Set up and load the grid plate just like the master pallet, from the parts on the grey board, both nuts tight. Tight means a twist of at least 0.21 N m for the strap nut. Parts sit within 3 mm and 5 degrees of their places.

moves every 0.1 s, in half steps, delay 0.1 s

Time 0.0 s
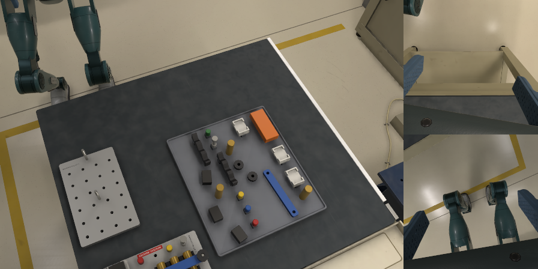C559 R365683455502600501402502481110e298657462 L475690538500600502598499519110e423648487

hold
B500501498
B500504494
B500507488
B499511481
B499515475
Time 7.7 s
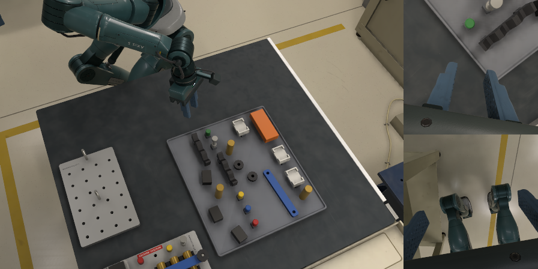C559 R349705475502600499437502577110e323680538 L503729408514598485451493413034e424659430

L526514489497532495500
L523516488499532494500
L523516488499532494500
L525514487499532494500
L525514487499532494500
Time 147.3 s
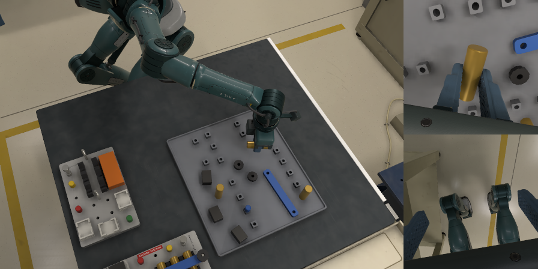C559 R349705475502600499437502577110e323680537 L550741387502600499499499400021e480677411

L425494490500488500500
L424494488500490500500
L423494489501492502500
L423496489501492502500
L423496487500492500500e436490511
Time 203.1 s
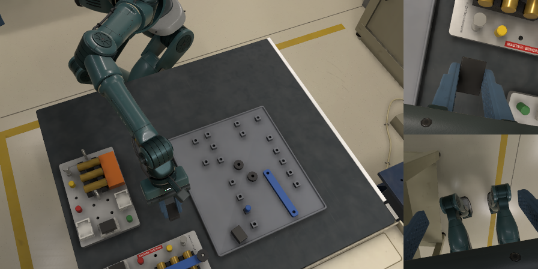C559 R349705475502600499437502577110e323680538 L490737332515593466409500459027e441675412

L425500493
L426500495
L425500493
L425500493500502500500
L422500492
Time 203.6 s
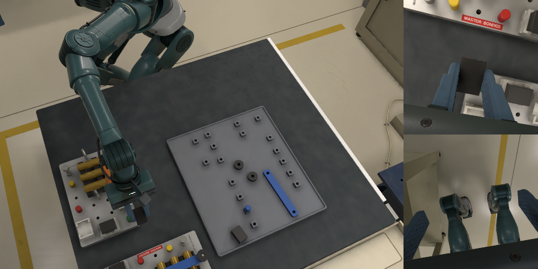C559 R349705475502600499437502577110e323680538 L469737330515593466409500459027e430678416

L424500491
L425500490
L423500489
L424500491
L425504490
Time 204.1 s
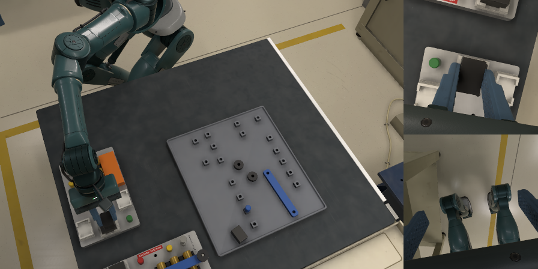C559 R349705475502600499437502577110e323680538 L448738327515593466409500459027e424682417

L431514491
L455530495
L480542498
L493538500
L497524499
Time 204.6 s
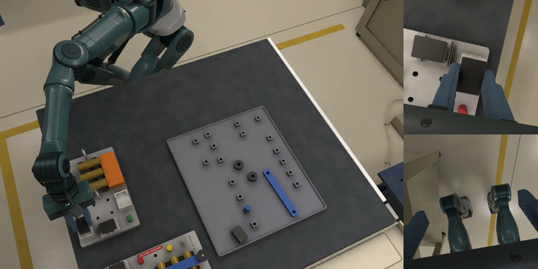C559 R349705475502600499437502577110e323680538 L433744325515593466409500459027e422689417

L498510501
hold
L500500500
hold
hold
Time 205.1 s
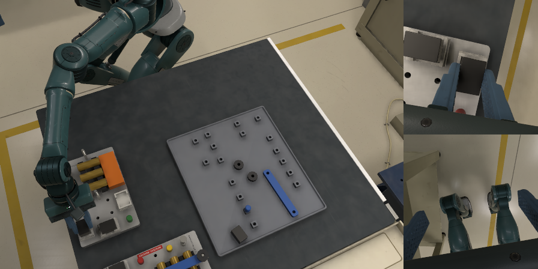C559 R349705475502600499437502577110e323680538 L433748324515593466409500460027e422691417

hold
L501500502
L501502502
L498504501
hold
L499506498
L499508498
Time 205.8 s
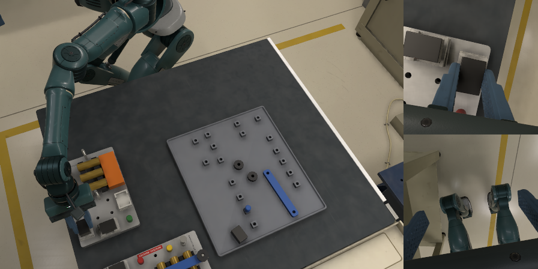C559 R349705475502600499437502577110e323680538 L433748325515592465409500459027e421691417

hold
L500510500
hold
L500500500500500500500
hold
hold
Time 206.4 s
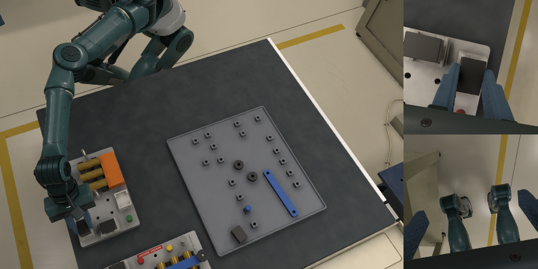C559 R349705475502600499437502577110e323680538 L433748325515592465409500459027e421691417

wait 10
L498498501
L498496501
hold
L500496500
hold
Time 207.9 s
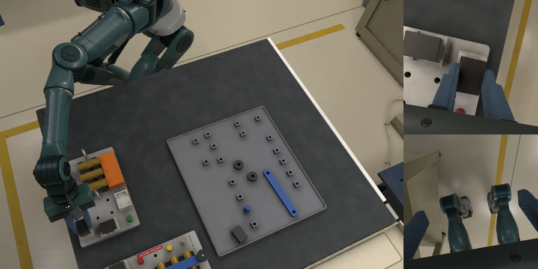C559 R349705475502600499437502577110e323680538 L433747325515592465409500459027e421691417

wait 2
L500500500
L500502500
L500506500
L500506500
L500504500
L501504502
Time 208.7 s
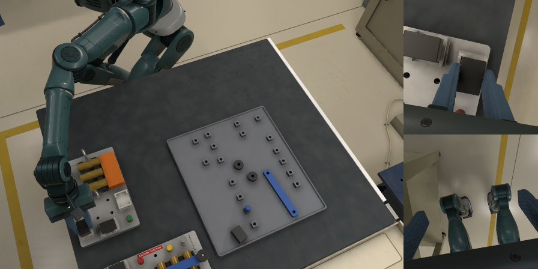C559 R349705475502600499437502577110e323680538 L433748325515592465409500459027e421691417

L501504502
L500504500
hold
L500502500
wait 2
L500502500500500500515
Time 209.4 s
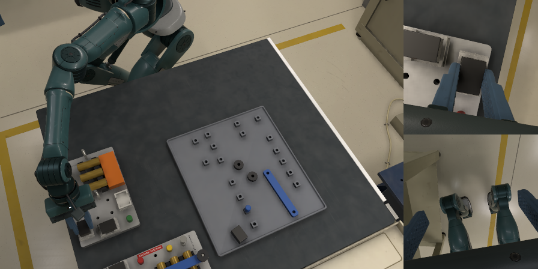C559 R349705475502600499437502577110e323680538 L433749325515592465409500459027e421692417

L500502500500500500509
hold
hold
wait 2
L500492500500500500503
L500480500
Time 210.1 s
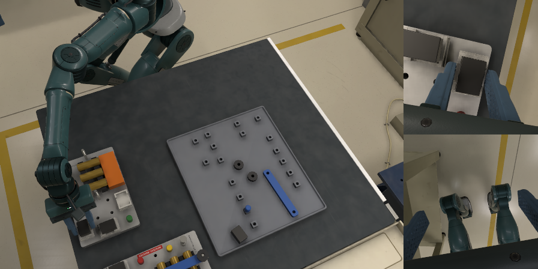C559 R349705475502600499437502577110e323680538 L433750325515592465409500459036e421692417

L499464498
L502456499
L522454498499498498500
L546458497496496498500
L564474497496496498500
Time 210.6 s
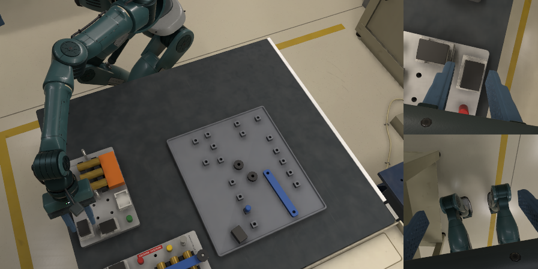C559 R349705475502600499437502577110e323680538 L436739324516592464409500459039e422687417

L573492497496496498500
L579502495495494496500
L582502496493494497500
L581500497493494497500
L579498498495494496500
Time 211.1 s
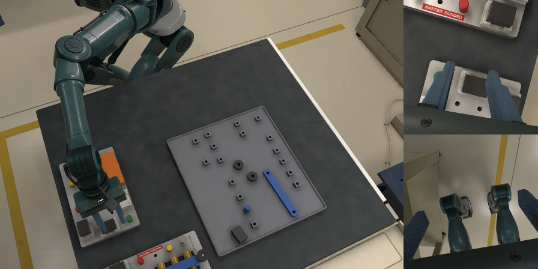C559 R349705475502600499437502577110e323680538 L457737324520590461411500454039e425684417

L576496497495496496500
L577496499493496497500
L577498499493494497500
L578500496495494496500
L578500496496496498500
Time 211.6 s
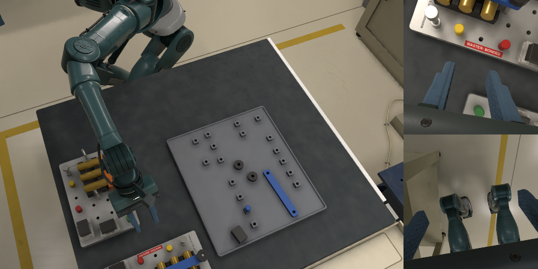C559 R349705475502600499437502577110e323680538 L478737324525587457413501450039e431682414

L578500496493494497500
L578500496493494497500
L575500496495496496500
L578500496495496496500
L578500496493494497500
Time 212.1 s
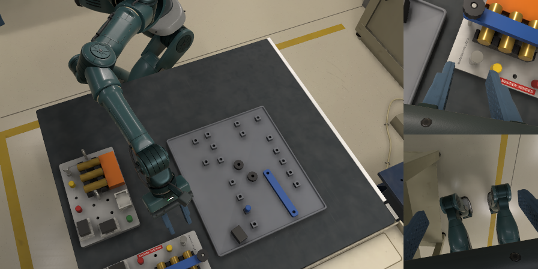C559 R349705475502600499437502577110e323680538 L499737323530584455416501446039e441682410

L579500495493494497500
L579500495493494497500
L579502498493494497500
L578504496492494495500
L572514495
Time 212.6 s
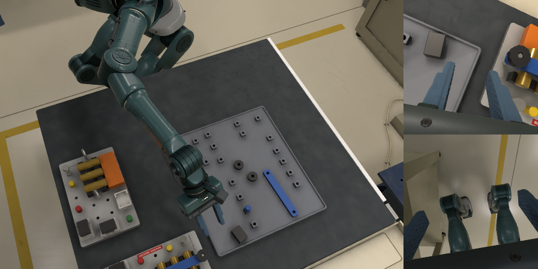C559 R349705475502600499437502577110e323680538 L521737323535580452419500441039e455684407

L568528495497498499500
L557536497
L543536497
L527528497
L517518501
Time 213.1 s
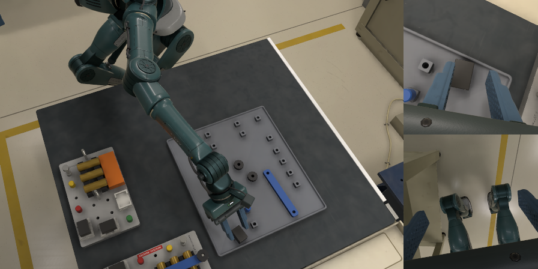C559 R349705475502600499437502577110e323680538 L536745322536579451420499440039e469691406

L510508501
hold
hold
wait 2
L498504501
L498508501
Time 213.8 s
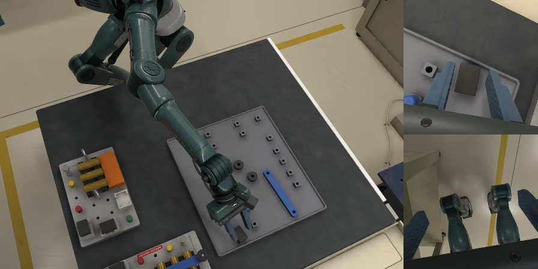C559 R349705475502600499437502577110e323680538 L538747322536579451420499440039e472692406

L500512500
L501518502500502500500
L501520502
L499520503
L500514500500502500500
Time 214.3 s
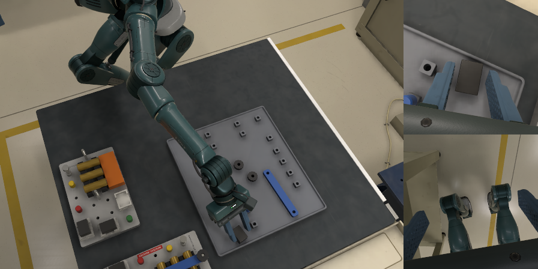C559 R349705475502600499437502577110e323680538 L538750322536579450419499441039e472694406

L500510500
hold
L500502500
hold
hold
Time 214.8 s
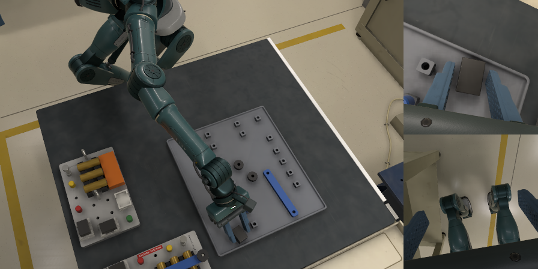C559 R349705475502600499437502577110e323680538 L538753322535579450419499442039e472695406

L500500500500500500461
hold
hold
hold
hold
hold
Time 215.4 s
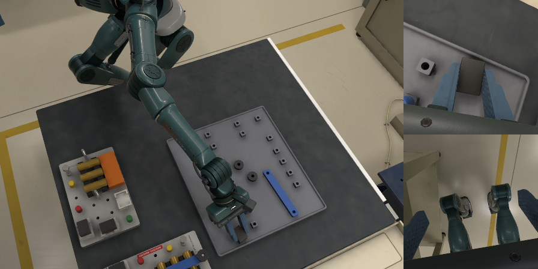C559 R349705475502600499437502577110e323680538 L538753322535579450419499442027e472695406

L499492503
L499480503
L497464502
L492452505
L478444509
L464446513
